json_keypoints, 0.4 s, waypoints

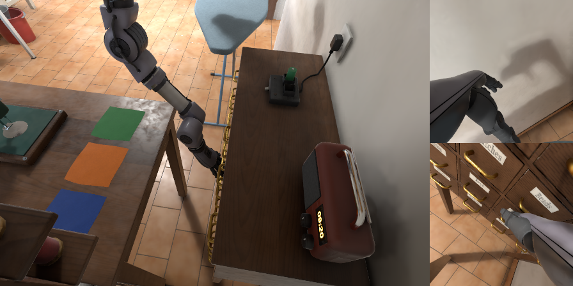R 226 -368 598, -33 -6 -94, 94 1 -34, 30, tips 56 104 74, 30 144 97, 5 153 103, -20 145 98, -44 120 88. L 486 386 996, 0 0 -100, -100 0 0, 96, tips 15 12 123, 26 -105 124, 5 -106 125, -16 -106 122, -40 -102 103. Base. Camera 333 -812 1406, -7 57 -82, 99 15 2
{"right": {"points": [266.1, -361.6, 710.6, 202.6, -368.4, 606.0, 249.5, -368.1, 589.4], "thumb": [55.7, 103.7, 74.1], "index": [30.3, 143.5, 96.7], "middle": [5.0, 153.4, 102.5], "ring": [-20.1, 144.9, 97.8], "little": [-43.9, 120.4, 87.7]}, "left": {"points": [486.0, 386.3, 1116.5, 427.9, 386.2, 996.5, 543.9, 386.2, 996.4], "thumb": [15.0, 12.0, 123.1], "index": [25.9, -105.4, 124.4], "middle": [5.0, -106.2, 125.3], "ring": [-16.1, -106.3, 121.7], "little": [-39.7, -102.0, 103.2]}, "base": [0.0, 0.0, 0.000]}

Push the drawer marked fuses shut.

{"right": {"points": [251.4, -361.7, 728.9, 179.2, -368.3, 629.7, 227.9, -368.0, 608.5], "index": [30.4, 143.6, 96.6], "middle": [5.0, 160.2, 88.0], "ring": [-20.4, 145.1, 98.0], "little": [-44.1, 121.8, 85.0]}, "left": {"points": [486.7, 386.3, 1116.8, 428.8, 386.2, 996.8, 544.8, 386.3, 996.8]}, "base": [0.0, -0.1, 0.000]}
